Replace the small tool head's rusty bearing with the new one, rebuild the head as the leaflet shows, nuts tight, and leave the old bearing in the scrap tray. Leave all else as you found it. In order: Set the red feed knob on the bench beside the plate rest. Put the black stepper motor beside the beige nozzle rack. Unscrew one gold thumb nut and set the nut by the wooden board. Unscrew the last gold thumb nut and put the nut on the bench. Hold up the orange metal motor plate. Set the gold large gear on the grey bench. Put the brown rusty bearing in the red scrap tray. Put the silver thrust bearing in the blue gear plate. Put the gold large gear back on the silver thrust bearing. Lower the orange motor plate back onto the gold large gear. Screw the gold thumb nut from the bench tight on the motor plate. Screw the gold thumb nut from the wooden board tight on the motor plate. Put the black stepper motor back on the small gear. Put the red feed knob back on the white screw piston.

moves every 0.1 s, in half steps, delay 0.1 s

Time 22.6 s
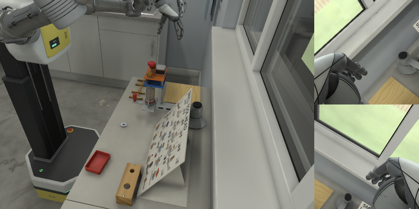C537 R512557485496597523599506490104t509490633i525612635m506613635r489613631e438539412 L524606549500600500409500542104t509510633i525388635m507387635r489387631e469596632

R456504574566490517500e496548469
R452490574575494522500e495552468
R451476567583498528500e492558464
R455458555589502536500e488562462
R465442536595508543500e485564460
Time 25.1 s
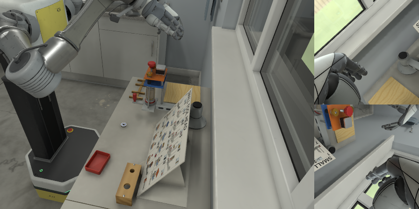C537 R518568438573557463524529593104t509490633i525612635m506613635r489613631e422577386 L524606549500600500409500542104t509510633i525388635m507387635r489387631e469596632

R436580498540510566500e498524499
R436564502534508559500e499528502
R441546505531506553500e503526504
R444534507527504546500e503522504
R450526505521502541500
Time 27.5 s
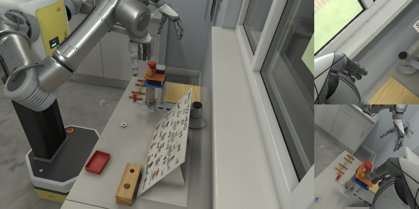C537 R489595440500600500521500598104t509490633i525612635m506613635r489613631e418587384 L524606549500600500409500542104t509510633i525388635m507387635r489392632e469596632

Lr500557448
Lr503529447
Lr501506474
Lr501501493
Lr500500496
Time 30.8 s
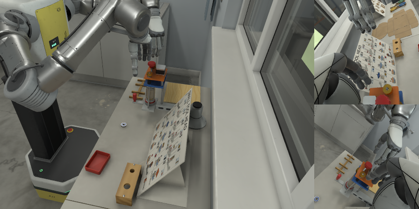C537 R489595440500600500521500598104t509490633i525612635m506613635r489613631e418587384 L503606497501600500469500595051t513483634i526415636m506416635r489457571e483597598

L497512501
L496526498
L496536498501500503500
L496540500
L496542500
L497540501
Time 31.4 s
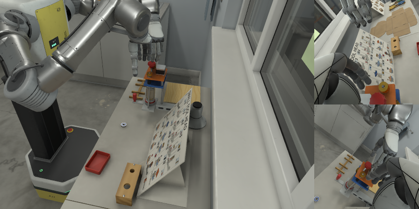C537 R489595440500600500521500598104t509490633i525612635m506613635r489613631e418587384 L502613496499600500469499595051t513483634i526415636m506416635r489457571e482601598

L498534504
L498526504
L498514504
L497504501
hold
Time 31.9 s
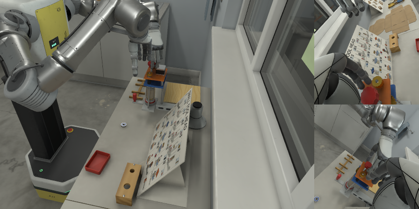C537 R489595440500600500520500598104t509490633i525612635m506613635r489613631e418587384 L502621496499600500469500595051t513483634i526415636m506416635r489457571e480606599

Lt500498500i500502500m501501500
Lt501495500i500505500m501504500
Li500505500
Lt501496500i500505500m500504501
Lt501496500i500505500m500504501
Li500505500m500504501
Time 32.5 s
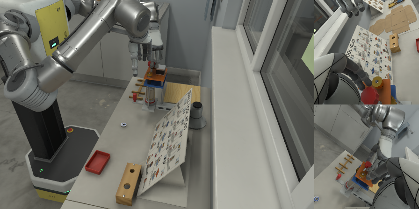C537 R489595440500600500521500598104t509490633i525612635m506613635r489613631e418587384 L502621496500600500469500595042t514478634i526421636m507419635r489457571e480607599

Lt501497500i500505500m500505500
Lt501497500i500505500m500505500
L498498504t501496500i500506500m500505500
Lt500501500i500501500m500505500
Lt500499500i500502500m500501500
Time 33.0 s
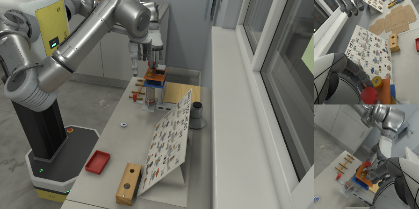C537 R489595440500600500520500598104t509490633i525612635m506613635r489613631e418587384 L502622496499600500469500595032t514475634i526427636m507426635r489457571e480607599

Lt501488498i499506498m499504498r500500499
Lt502477494i498512496m499509496r500500497
Lt503470491i498515495m499513495
L498496504t503471491r500500497
L499486502t503472491i498516495r500500497
L499476502t502472491r500500497
L497472501t502472491r500500497
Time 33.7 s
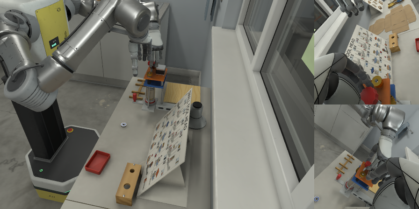C537 R489595440500600500520500598104t509490633i525612635m506613635r489613631e418587384 L502621496499600500469499595029t515473634i526429635m506428635r489457567e480606599

L496470503t502472491r500499497
L498470504t502472491r500499497
L498470504t502472491r500499497
L499472502t502472491
L499470502t502472491r500499498
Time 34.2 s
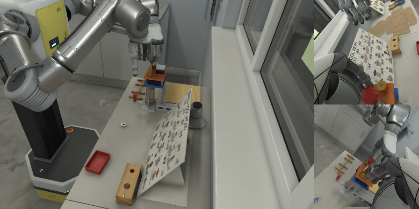C537 R489595440500600500520500598104t509490633i525612635m506613635r489613631e418587384 L502614496499600500469499595029t515473634i526428635m506428635r489456562e482602598

L496472503t502472491
L496476503t502472491r500498499
L499486502t502472491
Lt502472491
Lt502472491
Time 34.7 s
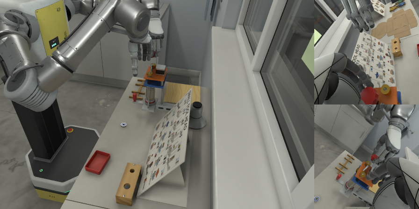C537 R489595440500600500521500598104t509490633i525612635m506613635r489613631e418587384 L502608496499600500469500595029t515473634i526429635m506428635r489453560e483598597

Lt502472491
L496498503t502472491
Rr500498500 Lt502472491
Rr499479500 Lt502472491
Ri501500500r499445485 Lt502472491
Rr500438458 Lt501472491
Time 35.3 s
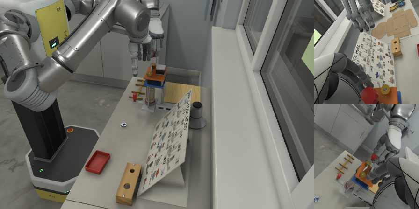C537 R489595440500600500520500598104t509490633i525612635m506613635r488607632e418587384 L502608496499600500469500595029t515473634i526429635m506428635r489453560e483598597

Rr501457444 Lt501472491
Rr502485458 Lt501472491
Lt501472491
Rr501500494 Lt501472491
R499500506t501504501i500498501m500498500 L499498506500498500500t501472491
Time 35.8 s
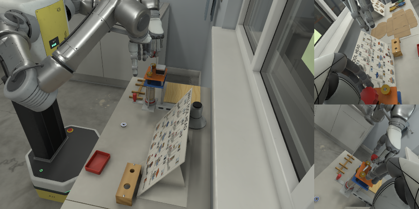C537 R489595440500600500521500598104t509490633i526612635m506613635r489543573e418587384 L502608496499600500469499595029t515473634i526429635m506428635r489453560e483598597

R505504521t501507501i500494501m500495500 L502498522t501472491
R515512540t501509500i500491500m500492500 L504498543500496500500t501472491
R526522566t502510500i500492499m500490500 L508496570500494500500t501472491
R535530584t502510500m500489500 L511496590500492500500t501472491
R540532596499498497500t502510500i500495499m500489500 L514498602500492500500t501472491
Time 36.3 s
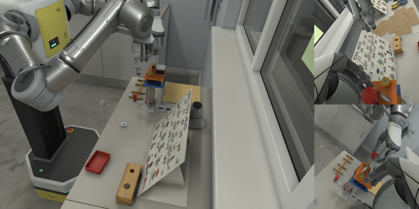C537 R492598446499600500521500598087t510500634i526601636m506604635r490543571e423589388 L503608504499600500466499594029t515473634i526429635m506428635r489453560e481598604

R541534599t502510500i500493500m500489500 L513504607500492500500t501472491
R541536599t501504500i500490500m500495500 L513518604500490500500t501472491
R541536597t501504500i500494500m500495500 L510534596500490500500t501472491
R541538597i500495500m500496500 L509556582502488501500t501472491m500512496
R540536596t500505500 L506576566502488501500t501472491e451548553
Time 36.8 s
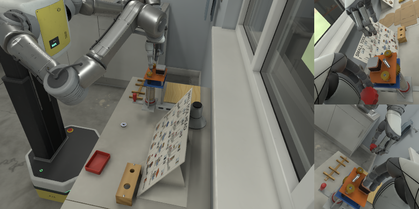C537 R503607471499600500520501598063t512512634i526591635m506591635r490543571e437594402 L507612530500600499458500591029t515473634i526429635m506428635r489453560e471601627

R540536591t501519498i499490500m500491499r500501498 L501592546500490500500t501472491
R536534582t500502500i500498500m500499500r500501500 L497600528500490500500t501472491
R523534555t499495500i500501500m500502500 L496604516502490501500t500472491
R510532528 L494604511500492500500t500472491
R501520507 L494602506501492498500t500472491
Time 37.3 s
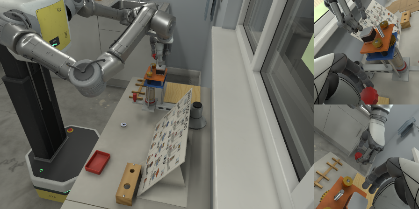C537 R513617493499600499520501598051t513519634i525586635m506586635r490544571e447598417 L508636542499600500449500586029t515473634i526429635m507428635r489453560e459614637

L494604508501492498500t500472491i497516495
L495604509501490498500t500472491
R498498499 L495602509501490498500t500472491
L496598507501492498500t500472491
L495592504500492500500t500472491
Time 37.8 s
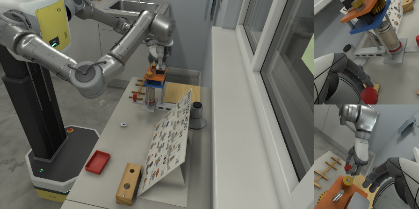C537 R513619494500600500520500598057t513514634i525588635m506588635r490544571e448600418 L507663544499600500443499582029t515473634i526428635m507428635r489453560e448629638

L496584503500494500500t500472491
L497574501499494497500t500472491m500512495
L497558501499494497500t500472491
L496542500t500472491
L498520499t500472490
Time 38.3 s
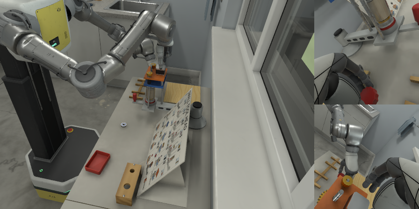C537 R513619494500600500520500598057t513514634i525588635m506588635r490544571e448600418 L507684545499600500438500578029t515473634i526429635m507428635r489453560e440640636

Lt500472491
Lt500472491
Lt500472491
Lt500472491
L498498499t500472491
L497498496t500472491
R497498496 L498498495t500472491
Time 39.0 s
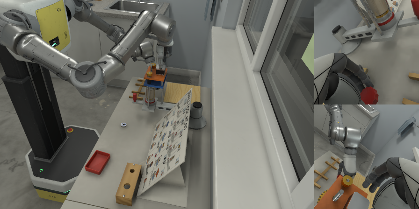C537 R513619494500600500520500598057t513514634i525588635m506588635r490544571e448600418 L507687545500600500438500578029t515473634i526429635m507428635r489453560e439641636

Lt500472491
Lt500472491
Lt500472491
Lt500472491
R496508498 L497504501t500472491
R496524498 L497516501t499472491
R496534498 L498526499t499472491
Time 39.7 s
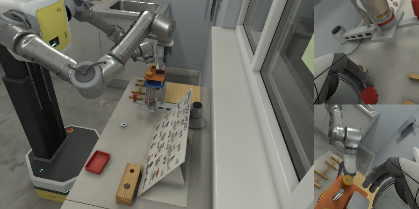C537 R513620494500600500520500598058t513514634i525588635m506588635r490544571e447600418 L507687545500600500438500578029t515473634i526429635m507428635r489453560e439642635

R496536498 L498530499t499472491
R496528498t501504500i500497500m500497500 L498526499t499472491
Rt501506500i500495500m500495500 L498520499501498498500t499472491
L498510499t499485496i499508498m500506498
Rt501504500i500495500m500495500 Lt500501500i500501500m500501500
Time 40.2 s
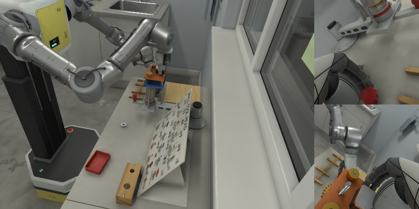C537 R513628494500600500520500598052t513517634i525585635m506585635r490544571e446605418 L507694545500600500437500578029t515473634i526429635m507428635r489453560e437645634

Rt500503500i500495500m500495500 Li500499500m500499500
Rt500503500i500495500m500495500
Rt500503500i500495500m500495500 Lt500499500i500499500m500499500
Rt501503500i501500500m501500500 Lt500500499i500499500m500499500
Ri500498500m500498500 Lt499504500i500495500m500495500
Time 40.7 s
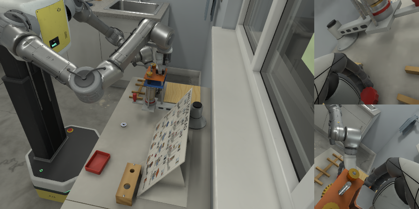C537 R513627494500600500520500598040t514522634i525578635m506578635r490544571e446605418 L507695545500600500437500578033t514476634i526427636m507426635r489453560e437645633

Rt501514497i499493498m500494498r500500498 Lt499507500i499490500m500490500r500502505
Rt502524494i498487497m499488496r500500497 Lt499507500i499490500m500491500
Rt502527492i498486496m500487495 Lt499504500r500501506
Rt502528492i499485496m500486495r499500497 Lt500501500i500498500r500501506
Rt502527493i499485497m500486496r499500497 Lr500501505
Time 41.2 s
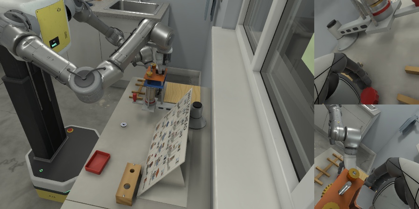C537 R513628494500600500520500598037t514524634i525577635m507577635r490544568e446605418 L507695545500600500437500578051t513483634i525416636m507416635r489455565e437645633

Rt502527493r500500497 Lr500501504
Rt502527492i498486497r500501497
Rt502528492r500501497
Rt502528492r500501497
Rt502528492r500501497
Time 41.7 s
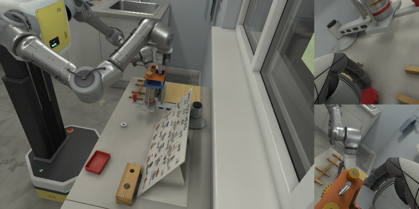C537 R513627494500600500520500598036t514524634i526576635m507577635r489545564e446605418 L507695545500600500437500578051t513483634i526416636m507416635r489456571e437645633

Rt502528492
Rt502528492r500501499
Rt502528492r500501499
R498490499t502528492 L498492499
R498472499t502528492 L498482499
R498456499t503528492 L497468501
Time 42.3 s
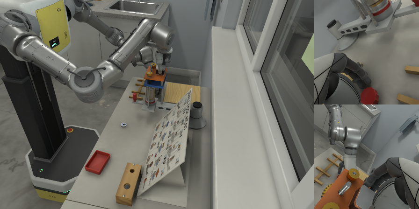C537 R513627494500600500520500598036t514524634i526576635m507577635r489547560e446605418 L507695545500600500437500578051t513483634i526416636m507416635r489456571e437645633

R496448500t503528492 L496456500
R496446500t503528492 L496456498
R496452498t503528492 L498466499
R498466499t503528492 L498478499
R498484499t503528492
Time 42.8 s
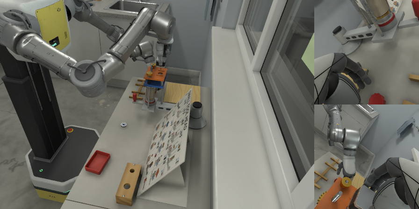C537 R513616494500600500520500598036t514524634i526576635m507577635r489547560e448598418 L507686545500600500437500578051t513483634i526416636m507416635r489456571e439641635

Rt503528492 L498496499
Rt503528492
Rt503528492
Rt503528492 Lt500501500i500499500m500501500
R496496498t503528492 Lt499506501i498492501m499512495
Rt503528492 Lt497516501i495482501m498528478
Rt503528492 Lt496523500i492477499m499533458
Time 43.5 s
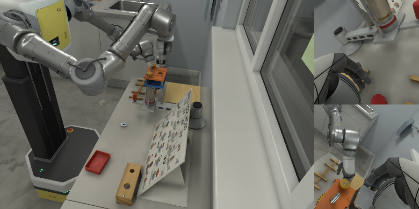C537 R513614494500600500520500598036t514524634i526576635m507577635r489547560e448597418 L507685545500600500437500578052t513484634i525413636m507419634r489456571e440641635

Rt503528492 Lt497520498i493482497m501522454
Rt503528492 Lm501509470
Rt503528492 Lm501501489
Rt503528492 Lm500500496
Rt503528492 Lt500501500m500500498
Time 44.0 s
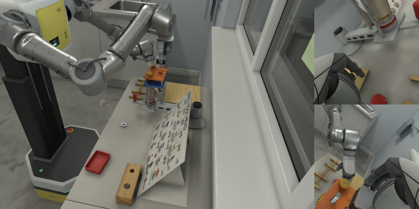C537 R513614494500600500520500598036t514524634i526576635m507577635r489547560e448597418 L507685545500600500437500578072t509509633i517388634m506453582r489456571e440641635

Rt503528492
Rt503528492
Rt503528492
R494496490t503528492 L498490499500504500500t501495501i500509502
R489496469t503528492m499486495 L498478499500512500500t502491501i500512502
R481494442t503528492 L498462499500520500500t502489501i500513501
R474494416t503528492 L498444499500530500500t502490500i500511500
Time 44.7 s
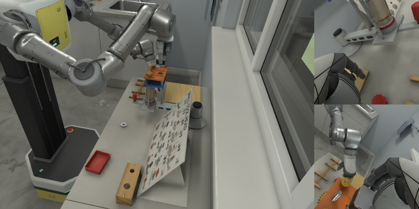C537 R513614491500600500520500598036t514524634i526576635m507577635r489547560e447597416 L507683545500600500440500580064t509505634i517396636m506453580r489456571e441639636

R469496400t503528492 L497434496500536500500t502491500i500510500
R469498393t503528492 L498428495502538501500t502491500i500510500
R468502390t503528492 L498428495502540501500t502490500i500510500
R468506390t503528492 L500428496499540502500t502490500i500510500
R469514393t503528492 L501430494499540502500t502491500e541450490
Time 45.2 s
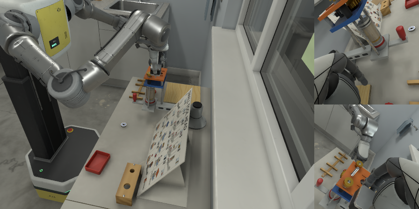C537 R506614466501600500520500598036t514524634i525576635m507577635r489547560e435599400 L507667544501600501467499594040t512489634i517413636m506453580r489456571e451624640

R470522394t503528492 L500428491499540502500t502491500i500505500
R471530396t503528492 L500428491499540502500t501493500i499504500
R470536398t503528492 L500428491500540500500t500501500i500506499
R472542399t503528492 L499428493502540501500t500491498i501515497m500500498r500500498
R473546402t503528492 L499430493501540503500t500499500i500501500m500500501r500501500
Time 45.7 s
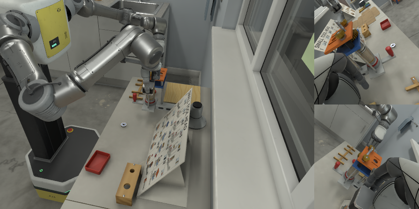C537 R499621439501600500520500598036t514524634i525576635m507577635r489547560e419601388 L508650542501600500503500600024t514478634i516423636m506453580r489456571e460611637

R474548405t503528492 L502430492501540503500t500496500i500501500m500500501r500501500
R475550407t503528492 L500430491500540500500t500501501i499493501r500500501
R475550407t503528492 L500430491500540500500
R473548406t503528492e469504486 L498432490502540501500
R473548406t503528492e473502488 L499436486502540501500
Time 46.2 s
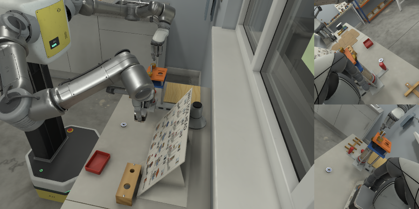C537 R492635414501600501520499598036t514524634i525576635m507577635r489547560e406605381 L508632539501600500538500593020t514475634i517424635m507453580r489457571e469602630

R473550406t503528492e481506492 L498444478502538501500
R475550407t503528492e488506496 L497454471501538503500
R475548407t503528492e496504498 L496464464501540503500
R476552413t503528492e499506502 L493472458500540500500
R478558423t503528492 L491480450501540498500
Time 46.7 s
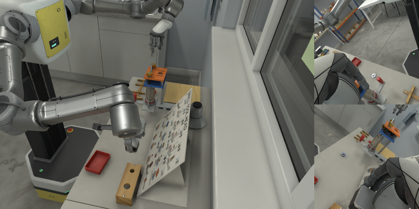C537 R486649388500600501520499598036t514524634i525576635m507577635r489547560e399606379 L508619533500600500568500574020t514475634i516424635m507453580r489457571e478594615

R483562439t503528492 L489486444500540500500e529466420
R488568459t503528492 L490494438500540500500e526448421
R492564480t503528492 L491496436500538500500e523446419
R496552495497498501500t503528492 L489498435500538500500e518456410
R497532501t503528492 L490502442500538500500e512462418
